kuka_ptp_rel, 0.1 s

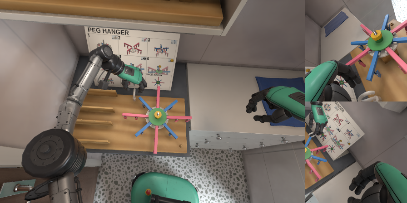R joints 107 49 -89 115 -97 69 -140, 450 -67 361, -1 0 -100, 86 50 0, 10, tips 15 34 124, 24 59 125, 7 59 125, -10 40 66, -21 39 59. L joints 79 43 -87 43 124 -78 -88, 563 325 140, -2 2 -100, -14 99 2, 37, tips 16 -20 125, 23 -73 126, 6 -73 125, -10 -40 66, -21 -39 60. Torso joints 397. Base. Camera 257 215 747, 40 2 -92, 18 -98 6

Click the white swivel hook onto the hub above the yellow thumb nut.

R: PTP_REL {A1 -0.03, A2 0.03, A3 -0.01, A4 -0.07, A5 0.02, A6 -0.04, A7 -0.09}
R: GRIP(9.4)
L: PTP_REL {A1 -0.36, A2 -3.66, A3 0.18, A4 -6.69, A5 0.33, A6 -2.51, A7 -2.04}
L: GRIP(31.8)
L: SET_thumb({thumb_x -0.4, thumb_y -3.4, thumb_z 0.0})
L: SET_index({index_x 0.0, index_y 2.5, index_z 0.0})
L: SET_middle({middle_x 0.0, middle_y 2.5, middle_z 0.0})
